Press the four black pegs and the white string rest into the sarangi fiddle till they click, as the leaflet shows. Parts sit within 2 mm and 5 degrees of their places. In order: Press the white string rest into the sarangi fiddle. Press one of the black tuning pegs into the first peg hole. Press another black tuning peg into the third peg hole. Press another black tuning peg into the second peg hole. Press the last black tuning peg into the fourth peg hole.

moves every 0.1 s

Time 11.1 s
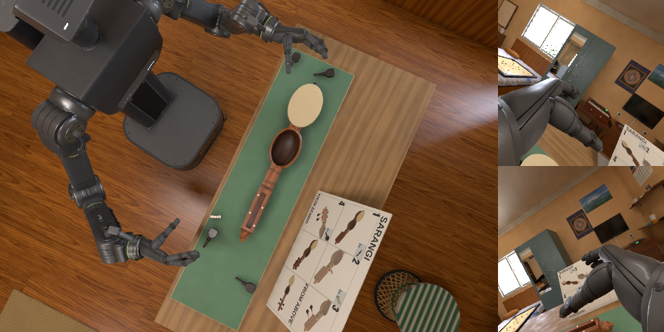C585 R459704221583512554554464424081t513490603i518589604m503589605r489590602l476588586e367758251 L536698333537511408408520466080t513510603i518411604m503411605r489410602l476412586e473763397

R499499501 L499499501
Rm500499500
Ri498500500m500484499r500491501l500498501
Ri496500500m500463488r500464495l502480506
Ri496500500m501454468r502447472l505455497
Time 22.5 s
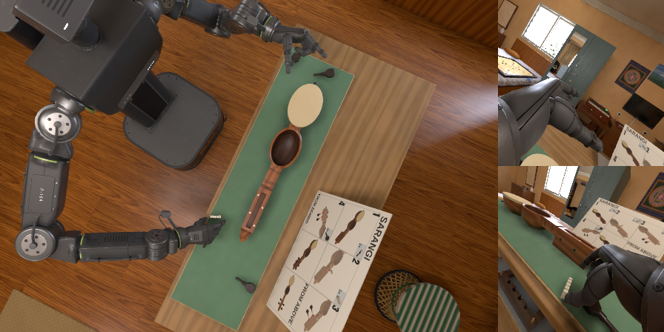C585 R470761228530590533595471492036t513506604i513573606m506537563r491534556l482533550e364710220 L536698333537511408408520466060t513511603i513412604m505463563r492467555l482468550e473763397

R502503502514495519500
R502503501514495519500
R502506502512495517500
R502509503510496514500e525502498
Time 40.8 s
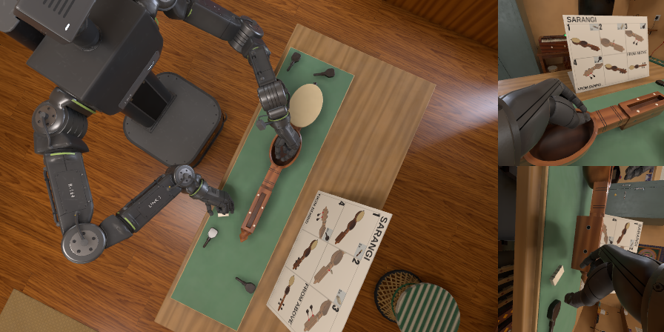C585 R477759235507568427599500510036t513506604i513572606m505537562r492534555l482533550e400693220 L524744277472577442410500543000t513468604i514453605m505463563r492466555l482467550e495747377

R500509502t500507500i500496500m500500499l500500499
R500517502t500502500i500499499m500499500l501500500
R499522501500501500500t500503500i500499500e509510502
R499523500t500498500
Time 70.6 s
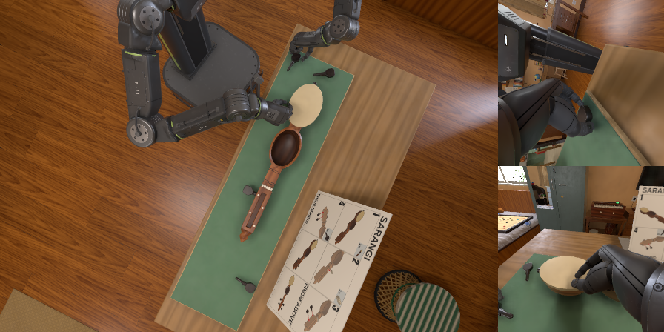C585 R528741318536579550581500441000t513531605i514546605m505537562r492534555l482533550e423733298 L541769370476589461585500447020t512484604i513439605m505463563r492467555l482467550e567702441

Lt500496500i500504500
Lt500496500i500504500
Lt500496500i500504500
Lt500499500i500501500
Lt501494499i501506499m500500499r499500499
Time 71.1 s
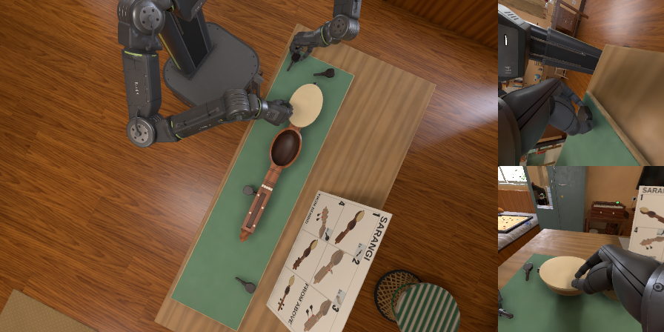C585 R528741318536579550581500441000t513531605i514546605m505537562r492534555l482533550e423733298 L541769370476589461585500447017t512482605i512441605m505463562r492467555l482467550e567702441

Lt502488497i502511497m500500497r500500498l500500498
Lt501486496i502514496r500500497l501500498
Lt501489498i502512497m500500497e499506500
Lt500493499i501508498m500500497r500500498l501500498e499512502
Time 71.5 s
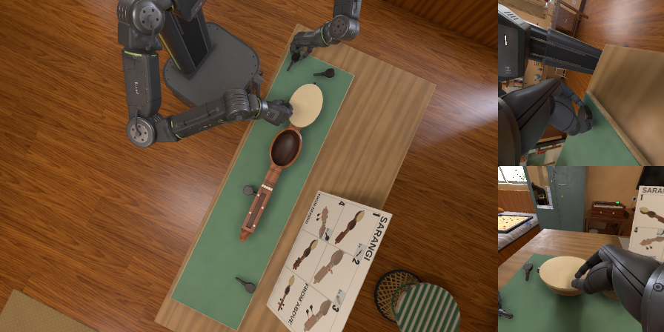C585 R528741318536579550581500441000t513531605i514546605m505537562r492534555l482533550e422733298 L541769370476589461585500447015t512480604i513442605m505463559r492467553l483467548e567702441

L500499500t500495499i500507499r500500498
L500495501i500506499m500500497r500500498l500500498
L499489500499498499500t501493499i501507499r500499498
L496481499497493498500i501506499l500499499
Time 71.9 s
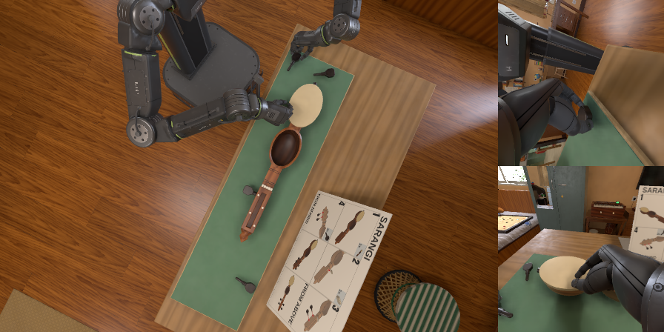C585 R528741318536579550581500441000t513531605i514546605m505537562r492534555l482533550e422733298 L541767370477589460585499448015t512481604i513442605m506463556r492466550l482467545e567704442

L492476498494486497500l500499499
L485473495491477497500t501494499r499499499
L480474492488469496500t501493498i501508498
L474477488487464498500t500492498i501509498m500500499l500500499
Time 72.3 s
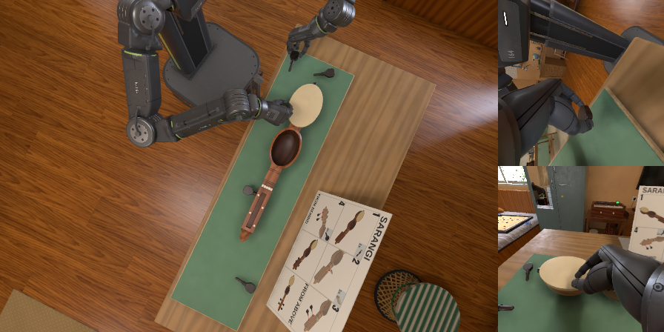C585 R528741318536579550581500441000t513531605i514546605m505537562r492534555l482533550e422733298 L537759368492585449595491471015t513481604i513442605m506463555r491465549l482466545e567701451

L469480485487461500500t500490498i501510497m500499498r500499499l500499499
L465483481488459503500t501488498i502511497r500499498l500499499
L463485479490459505500t501487497i502512497
L462487479492462508500t501485496i502513496m500500499r500499499l500500499e501483485
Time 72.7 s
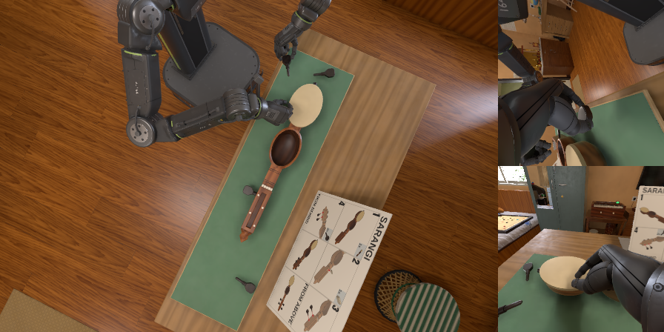C585 R528741318536579550581500441000t513531605i514546605m505537562r492534555l482533550e422733298 L528755361518579442598490516015t512480604i513443605m506462553r491464547l482465543e567696456

Re500501500 L461488480495465510500e501508481
L461489480498466511500i502514496e499534476
L463489477502463511500t501486497
L466489475505461510500
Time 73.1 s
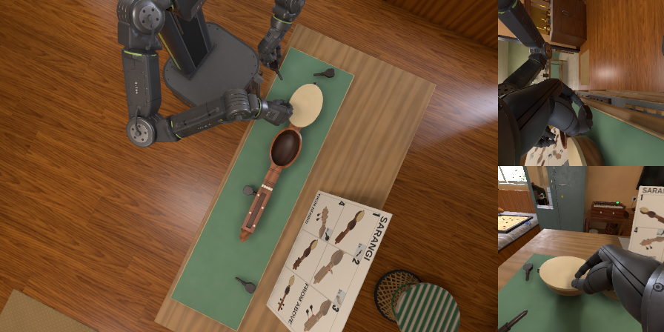C585 R528741318536579550581500441000t513531605i514546605m505537562r492534555l482533550e423733298 L517752355529582451586500551015t512480604i513443605m506462553r492464547l481465543e567701448

L469488475507461510500
L474488479507466508500
L480490485506474506500
L487493491505483503500
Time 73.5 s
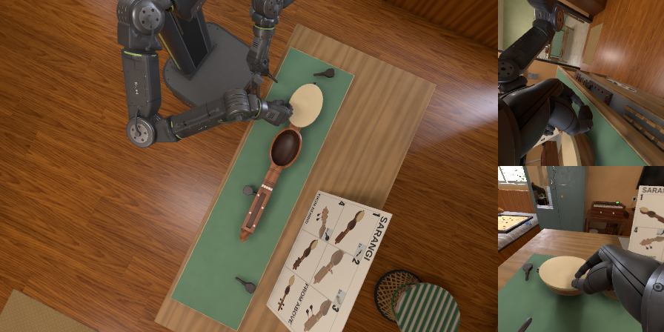C585 R528741318536579550581500441000t513531605i514546605m505537562r492534555l482533550e423733298 L509749349536588470563501577015t512480604i513443605m506462553r492464547l481465543e564709432

Lt501488497i501512497
L497498499501496500500t501493499i501507499
Lt501494499i501506499m500500501
Lr500501501l501500501
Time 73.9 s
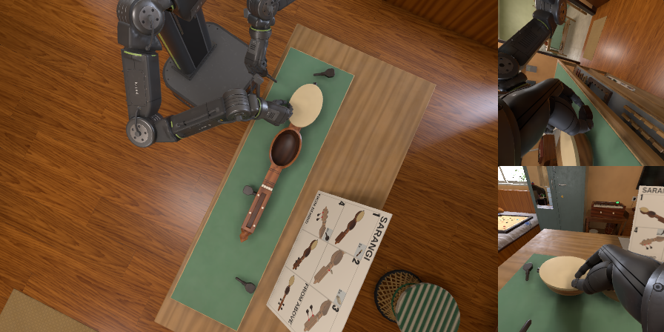C585 R528741318536579550581500441000t513531605i514546605m505537562r492534555l482533550e422733298 L508748349537589473559500581016t513481605i513442605m506462553r492464547l482465543e563710427

Lt500494499m500500502
hold
B500498500
B501492502
B502484503
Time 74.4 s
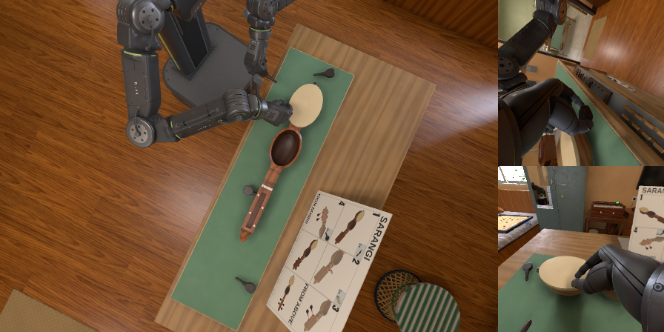C585 R528741318536579550581500441000t513531605i514546605m505537562r492534555l482533550e422733297 L508748348537589473559500581016t512481605i513442605m506462555r492465548l482465544e562710426

B503476505
B504469506
B505462507
B506455508
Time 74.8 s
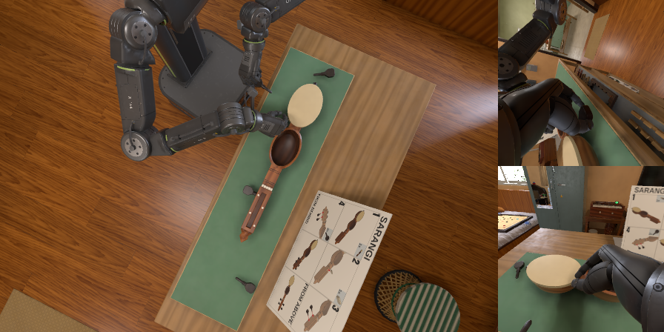C585 R523741308535579550582500443000t513531605i514546605m505537562r492534555l482533550e418733285 L503748338537589474558500582016t512481605i513442605m506462555r492465548l482465544e556710417

B507449510
B507444511
B508440511
B509436512
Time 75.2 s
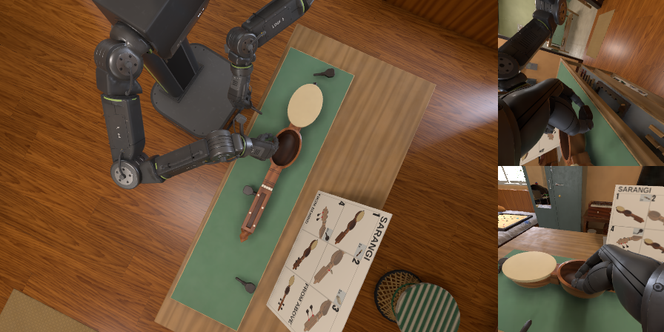C585 R516741290534579552584500445000t513531605i514546605m505537562r492534555l482533550e411733264 L494748319538589475555500584016t512481605i513442605m506462555r492465548l482465544e545710400

B509433513
B509431513
B509431513
B509431513
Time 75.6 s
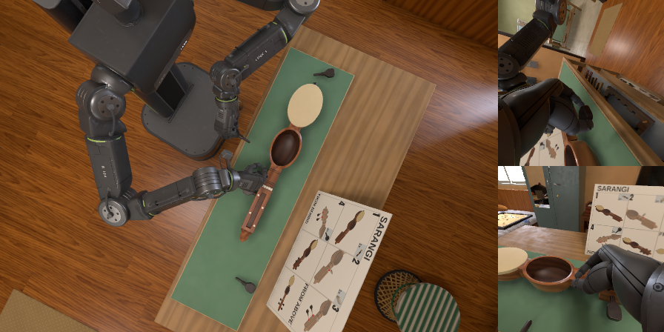C585 R507741266532579553586500449000t513531605i514546605m505537562r492534555l482533550e404733237 L484748295539589477552500586016t512481605i513442605m506462555r492465548l482465544e532710378

B509432513
B509433513
B509436512
B508440512
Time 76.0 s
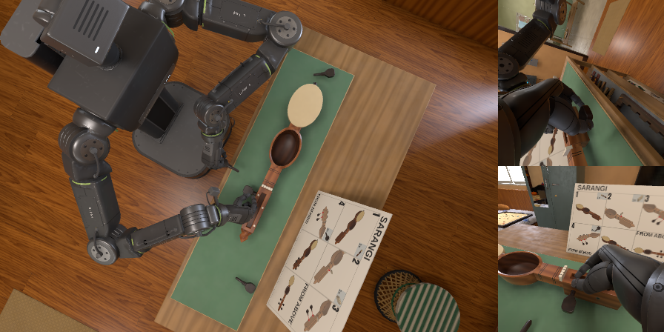C585 R499741244530579554588500452000t513531605i514546605m505537562r492534555l482533550e397733211 L475748272540589478549500587016t512481605i513442605m506462555r492465548l482465544e520710357

B507446511
B506451509
B506457508
B505463507
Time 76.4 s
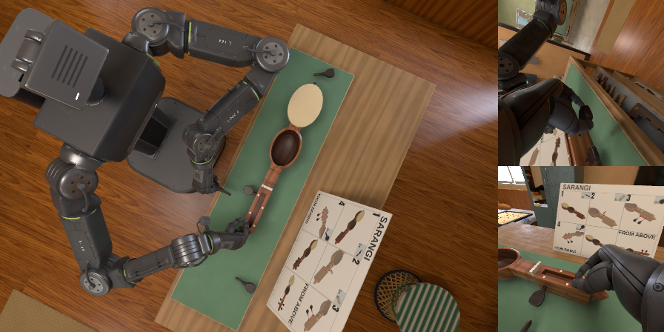C585 R494741227528579555589500454000t513531605i514546605m505537562r492534555l482533550e393733190 L469748254541589479546500589016t512481605i513442605m506462555r492465548l482465544e512710340

B504470506
B503478504
B502486503
B500493501
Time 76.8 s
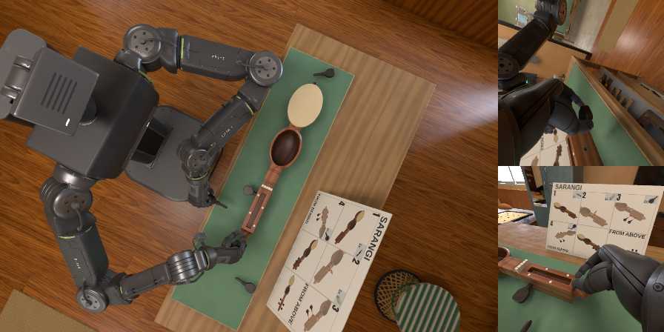C585 R492741218527579555590500456000t513531605i514546605m505537562r492534555l482533550e392733181 L467748245541589480545500589016t512481605i513442605m506462555r492465548l482465544e508710332

hold
hold
hold
hold
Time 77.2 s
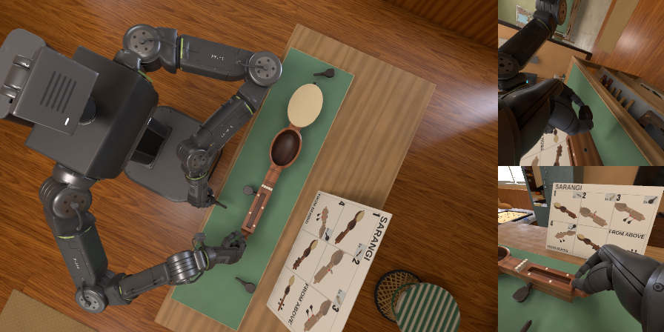C585 R491741218527579555590500456000t513531605i514546605m505537562r492534555l482533550e391733180 L467748245541589480545500589016t512481605i513442605m506462555r492465548l482465544e508710332

R503505502500500499500 L506505500499500499500
R507511505 L514512500498500499500
R512520508500499499500 L526523499498499499500
R514526509499498500500 L536531497499498500500
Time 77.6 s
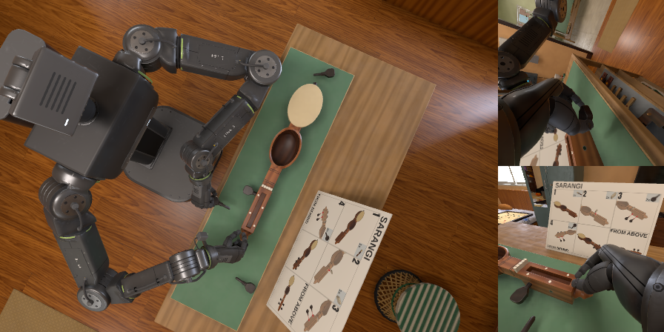C585 R493744219528578555590499456000t513531605i514546605m505537562r492534555l482533550e392735182 L470751244542588479545501589016t512481605i513442605m506462555r492465548l482465544e508712334

R511527507 L536531496
R507524505500499501500 L530526496501498501500t501492498i501508498
R502518503 L518516498t501490498i501509498m500500499
R500513502500500500500 Lt501492498i501508498
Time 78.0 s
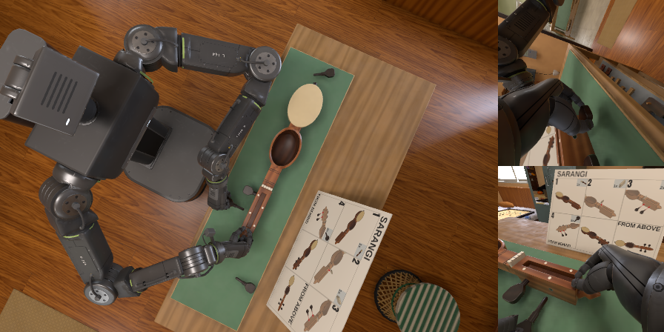C585 R496752220526579556590500457000t514532605i514546605m505537562r492534555l482533550e394738184 L480760243541589480543500590015t513481604i513442605m506462555r492465548l482465544e507715338

Rt498500500 Lt501494499i500506499
R500509502
Rt496499500i499500500 Lm500500501
Ll500501501
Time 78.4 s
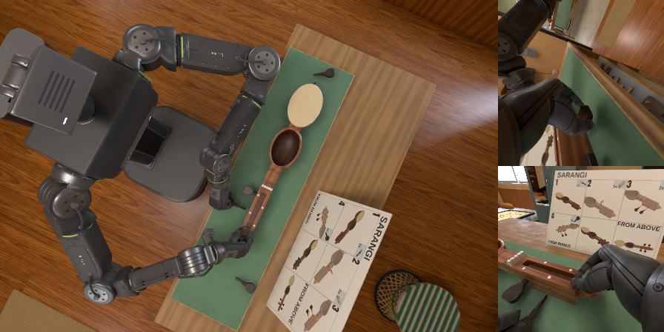C585 R496752220527578556591499457000t515532604i514546605m505537562r492534555l482533550e393739184 L481761243541589480543500590016t513481604i512442605m506462554r492465548l482465544e507715338

Rt495499500
Ri499501501
Rt494500500
hold
Rt493500500
Ri498503500
Rt492500499 L501500500
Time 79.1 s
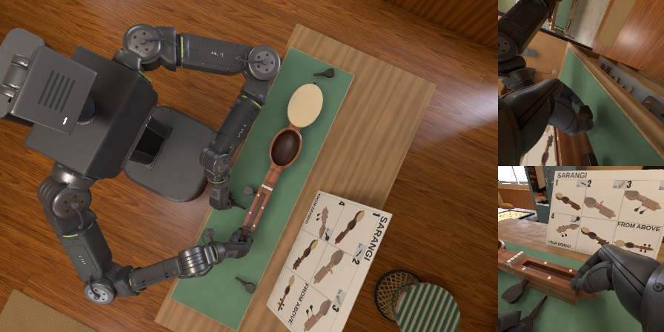C585 R496752220527578556590499457000t515532605i514546605m505537562r492534555l482533550e394739184 L481761243541589480543500590016t513481604i512442605m506462555r492465548l482466545e507715338

Ri498503500
R500510502t492499499
Rt491500500 Lt499494499r500500501
Rt494500500i499502501
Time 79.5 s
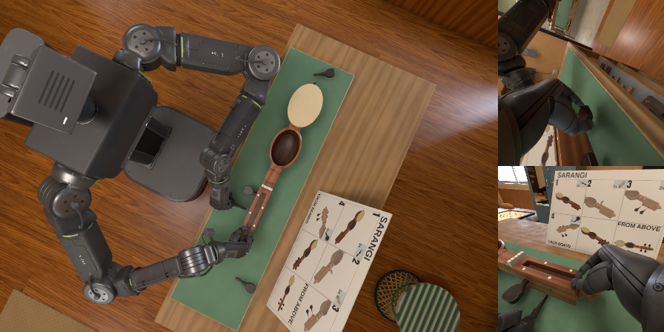C585 R496752221527578556590499457000t515532604i514547605m505537562r492534555l482533550e394739184 L481761243541589480543500590016t512481604i512442605m506462555r492465549l482466545e507715338

Rt497505499i500496499m500500499r500500499l500500499
Rt498506498i501494498m500500497r500500497l500500498
Rt498505498i501495498
Rt498502499i500498499m500500497r500500498l500500498 L500500500500500499500
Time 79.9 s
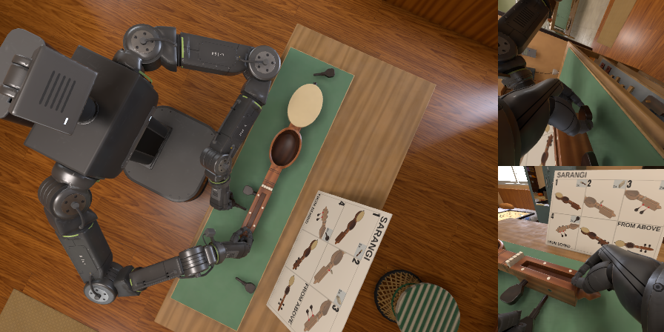C585 R497752220528578556590499457000t516534604i514544604m505537560r492533553l482533548e394739184 L481761243541589480543500590016t512481604i512442605m506462555r492465549l482466545e507715338

Rr500501498 L500499500500500498500
R498510503t498503499i500496499m500500498l500501498 L501500499499501496500
Rt498504499m500500498r500501498 L502500499498502495500
Rm500500498l501501498 L504501498497502494500
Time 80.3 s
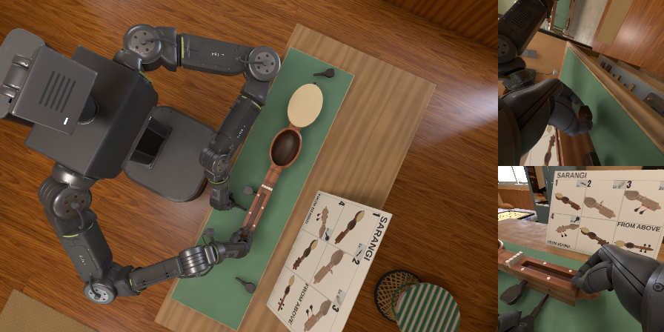C585 R497752220528578556590498457000t516534604i514544604m505537557r492535551l482534546e394739184 L482761242545587479544500590016t512481604i512442605m506462555r492465549l482466545e507715338

Rm500500498r500501498 L507500497497501495500
L509500496
Rt498503499i500497499 L510500496
Rt498502499 L510500496
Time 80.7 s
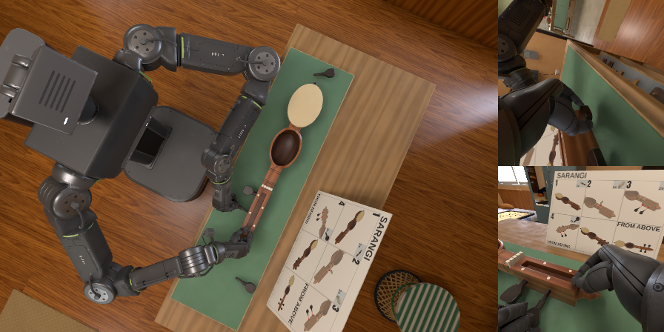C585 R497752220528578556590498457000t516535604i514544604m505537556r492535549l482534545e394739184 L485761241547585477544500590016t512481604i512442605m506462555r492465549l482466545e507716338

Ri500498499m500500501r500500501 L508500497
Ri500498500l500500501
Rt497503499i500496499 Lt500493499i501508498
Rt497504499 L503500499t500491498i502509498r500500499l500499499
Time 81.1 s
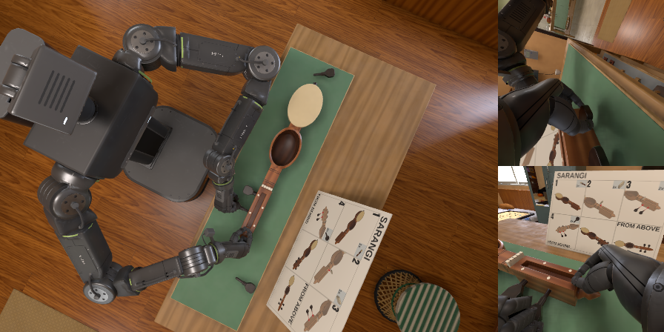C585 R497752220528578556590498457000t516535604i515545605m505537557r492535550l482534546e393739184 L486761240547585477544500590016t513481604i512443605m506462555r492465549l482466545e507715338

Rm500500499r500500499l500500499 Lt500490498i502510498m500500499
Rt498503499 Lt500488497i502511497r500499498l500499499
R499511503t498502499i500497499 Lt499487497i501513496m500500498l500500499
Rt498501500i500498500m500500501r500500501l500500501 Lt499486497i501514496
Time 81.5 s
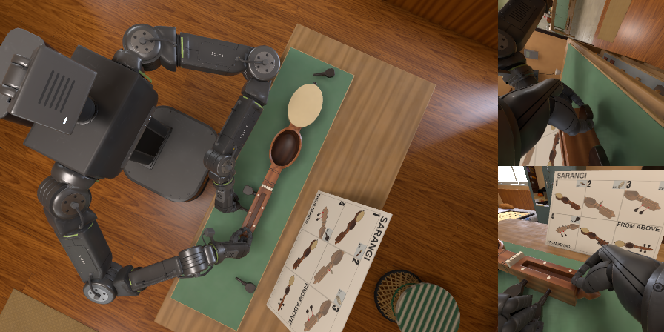C585 R497752220528578556590498457000t516535604i515545605m505537556r492535549l482534545e394739184 L486761240547585477544500590015t513480604i513443605m506462553r492464547l481465543e507715338

Rt497500500 L501500500
Rt497501500
Rt497500500i499500500m500500501r500499501l500499501 Lt500493499i501507499
Rt497499500i499501500m500500502r500499502 Lt501500500i501500500
Rm500500502l500499502 Lt500501500i500499500
Rt497498500i499501500m500500502r500500502 Lt500501500i500499500
Rm500500502 Lt500502500i500498500
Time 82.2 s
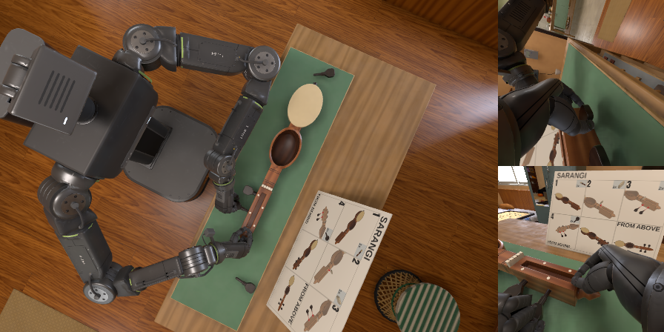C585 R497752220528578556590498457000t516534604i515544605m505537559r492534553l482533548e394739184 L486761240548585477544500590018t513482605i513441605m506462553r492464547l481465543e507715338

Rt497500500i499500500 Lt500503500i500498500
Rt498504499i500497499m500500499r500500499 Lt500504500i500495500m500501504r500502502l500500502
Rt498505499i500495499m500500497r500500498l501501498 Lm500500505r500502503l500501503
Ri500495498 Lt499501500m500500505r500501505l501502503
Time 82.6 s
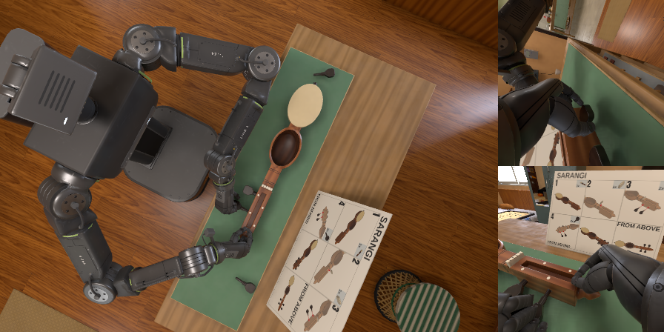C585 R497752220528578556590498457000t516535604i515544605m505537558r492534552l482533547e394739184 L486761240548585477544500590024t513486605i513436605m506463557r492466550l481466545e507715338

Rm500500497r500500498 Lm500500505l501501504
Rt498503499i500497499r499500498l500500498 L499501501500500499500m500501504r500500502
R499512503t498501499i500498499r499501499l500500499 L496501502499500497500m500500503r500500502l500500502
Ri500498500m500500501 L492502504498500495500l500500501
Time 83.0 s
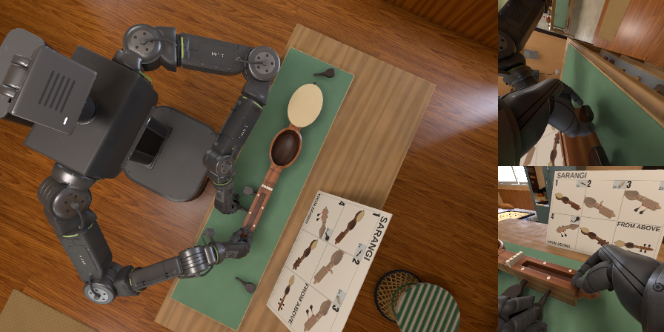C585 R497752220528578556590498457000t516534603i515544604m505537556r491535550l482534545e394739184 L486761241549584476544500590024t513486605i513436605m506463562r492466553l482467549e507716338

Rt497500500i499499500r500500501l500500501 L487503506497499493500r500500502l500500501
Rt498504499i500496499 L487503507496499493500t500494500i500506500
Rt498505498i500496498m500500499r500500499l500500499 L489502506497499494500t500488500i500511500
Rt498504499i500496499 Lt500488500i500512500r500500501
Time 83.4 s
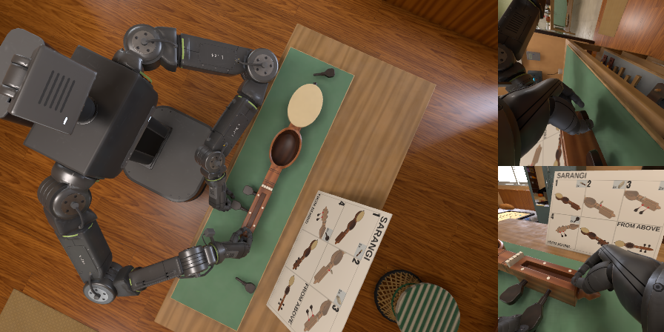C585 R497752220528578556590498457000t516534603i515544604m505537556r491535550l482534545e394739184 L482762242555579474543500590012t512478605i513443606m506463562r492466555l482467550e506719339

Ri500497499r500501499 L499501501499499498500t500489500i501511500
Ri500496499m500500499 L503500499t501495499i501505499e501497499
L507500497t500499500i500502500
Rt497502499i499497499 L510499495501500500500t500499499i500502499
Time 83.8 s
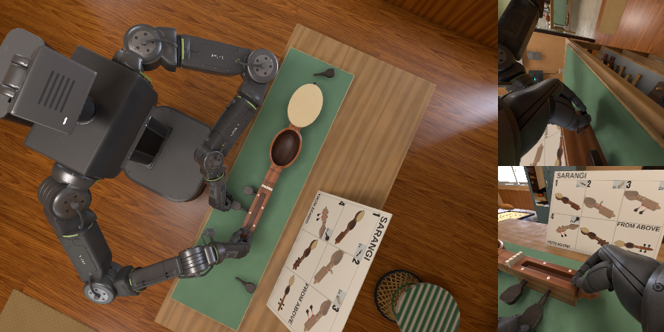C585 R497752220528578556590498457000t516535604i515544605m505537555r492535549l482534545e394739184 L483762242556579474543500590002t513472604i514451605m506463562r492466555l482467550e506719339

Ri499498499m500500501l501500501 L513499494t500494498i501506498m500501499r500500499
Rt497500500i499499500r500499501 L515499494501500499500t500491497i501509497m500500497r500500497l500500498
Rm500500502l500500502 L516500494501500499500t500492498i501507498l501500498
Rt498502499i500497499l500500501 L516501494m500500497r500500498
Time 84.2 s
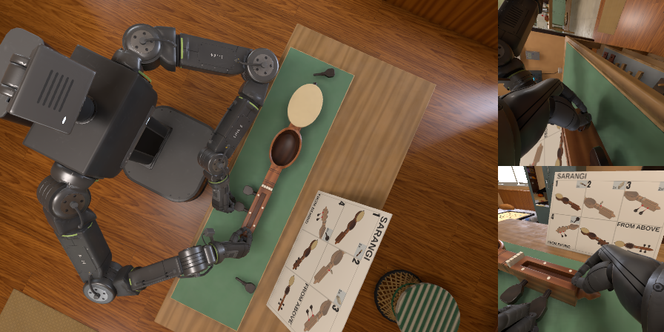C585 R497752220528578556590498457000t515535604i514544605m505537557r492534550l482534546e394739184 L486761240556579474543499590000t515470604i514452605m506463559r492466553l482467548e506718338

Ri500498499 L514501495i501507498m500500497r500500498l501500498
Rt498500500i500499500 L511501496t498493498r500500498
Rt498501500i500497499r500500501
Rt498504499i500494498m500500499r500501500 Li500508497m500500498r500500498l500500498
Rt498503499i500495498r500501499l500500499
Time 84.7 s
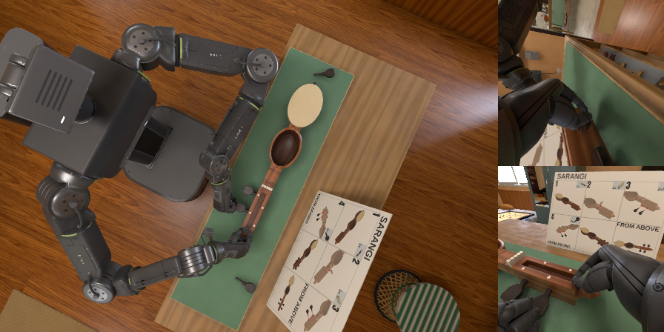C585 R496752220528578555590497457000t515536603i515546605m505537557r492535551l482534546e394739185 L486761240556579475544498590000t517470604i515453605m506463555r492466550l482467545e507717337

Rt498502499
Rt498501500i500496499 Lm500500498r500499498l500499499
hold
R500510503t498502499i500495498 L509501498t497493498i500506498m500500499
R501507502 L507499499t496498499i499501499m500500503r500500502l501501502
R501501501499499501500t498500500i500497499 L505493504t496504500i499494500m500500505r500501506l500501503
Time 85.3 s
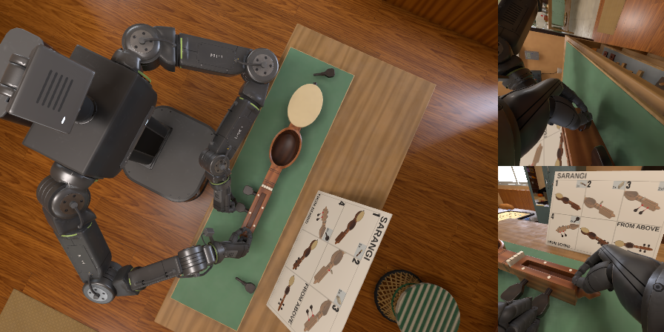C585 R496752220528578555590498457000t515536603i515546605m505537557r492535550l482534545e394739184 L486761240556579475544498590000t517470604i515452605m506463555r492465550l483466545e507717337

R501492500497498499500t498496501i499501500m500500502r500500502l500500501 L505484510499498498500t496512500i498487500m500500505r500501505l500501503
R502486499493495493500t498492501i499505500m500500505r500501503l500499503 L509472522498496497500t496520500i497479500m499500505
R502481497487492485500t497491501i498507501m500500502r500499505l500500503 L516463537498494496500t498519500i497478499m499500504r500500502l500500501
R503481496481489479500m500500502r500498503 L523459551497493496500t500511500i499486499m500500503l500500501
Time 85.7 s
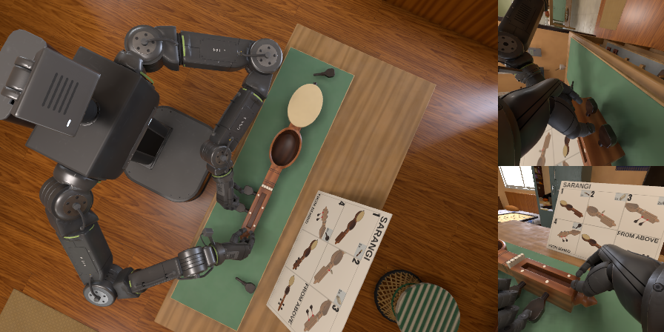C585 R498749219532580550592487463004t513528604i513551605m505537560r492535554l482533548e393738184 L490753247559577476540499592031t512489604i512428605m505463562r492466554l482467548e508713343

R504486494476486475500t499497500m500500502r500499502l500500501 L533462561497492496500i500497500l500500501e496471571
R508491492473483475500t500502500i500499500l501499502 L541468566497492496500i501503501l500500501e487473579
R511496489471480477500t501507498i501494498m500500501l501499501 L546475569497491497500l500500501e478474584
R512498488470478480500t500502500i500497500m500500501 L548480571497491498500i500502500l500500502
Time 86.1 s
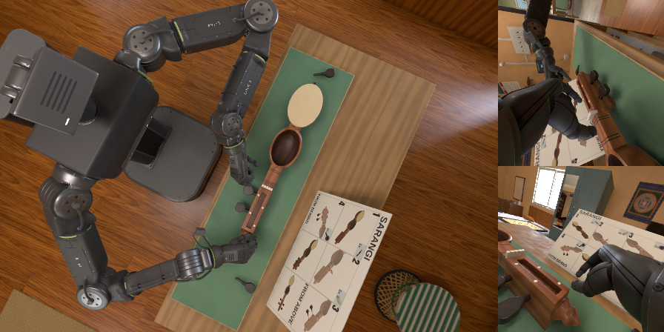C585 R501746216545583534589456489000t513530604i513548605m505537562r492534555l482533550e390736182 L503743267564574478532501595033t513492604i513429605m505463562r492466555l482467549e505705366

R513499486469477483500t500501500i500498500 L549484572497491498500
R513500486468475488500t501504499i501496499m500500498r500500498l500501499 L550488572498491499500t500499500i500501500
R514501485468473493500t500500501i500499500m500499500r500499500l500500501 L551491572498491500500
R515502483469472499500t500502499i500497499m500500499l500500501 L552495572499491501500
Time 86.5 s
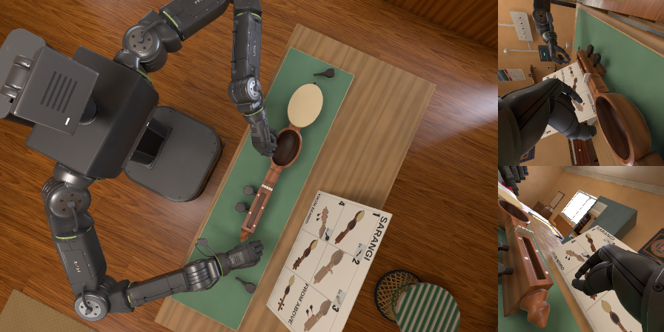C585 R505747211548586517581449530000t513531604i514547605m505536562r492534555l482533550e393727178 L519739289566573482523503597032t513491604i513430605m505463562r492466555l482467550e492700391

R516502483471470504500t500499501i500502501m500500501r500500501 L552498571499491501500
R517501484473469509500 L553500571499490502500
R517501486476467514500 L553503571499490503500
R516500487480467518500 L553506571500490503500
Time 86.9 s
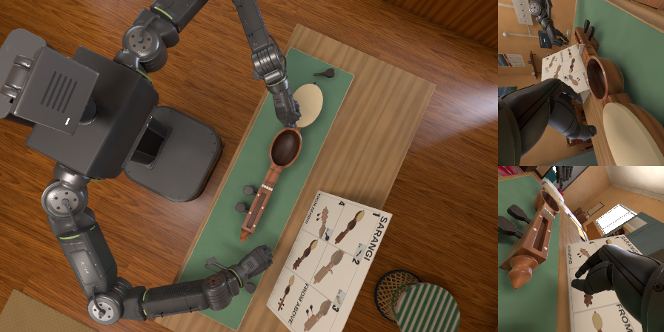C585 R510748205534594505568471567000t513531605i514548606m505537562r492534555l482533550e406721178 L537740311565575488513504599031t513491604i513430605m505463562r492466555l482467550e479697403

R516499488483468522500 L553509570500490504500
R514498489487471522500e566472525 L552513569501490505500
R511498491490476521500e559468526 L552517568501490505500
R507498494494483516500e545472522 L550523566502490506500
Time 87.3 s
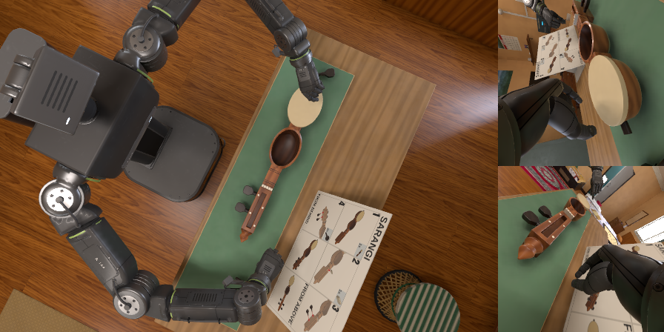C585 R514748202511599500548495588000t513531605i514548606m505537562r492534555l482533550e425714184 L554744333562578495502504600031t513491604i513430605m505463562r492466555l482467550e474697407

R503498496496490510500e528480515 L548529564503490506500
Re515488508 L542532557503491506500
L534532546503492506500
L524527533502493505500
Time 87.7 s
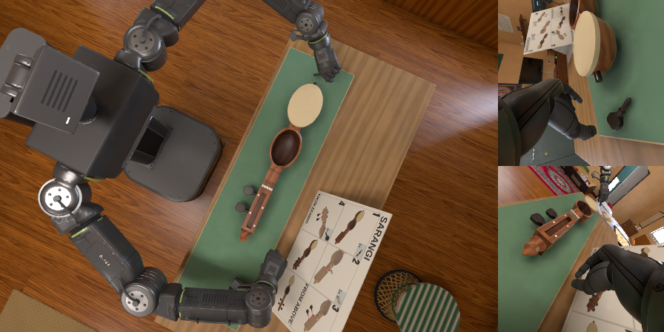C585 R515748201505600498542500591000t513531605i514548606m505537562r492534555l482533550e432709187 L567754351556583503493502600031t513491604i513430605m505463562r492466555l482467550e477698404

L514518519
L506510509
L502504503501499500500
hold
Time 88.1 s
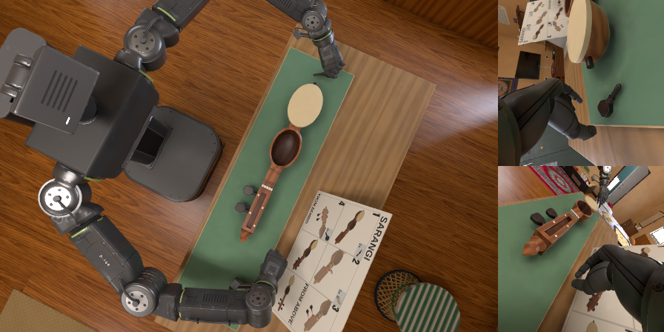C585 R515748201505600498542500591000t513531605i514548606m505537562r492534555l482533550e432708187 L570758355554584505489501599031t513491604i513430605m505463562r492466555l482467550e480699403

hold
hold
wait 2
R498499499 L497498499
L497498498
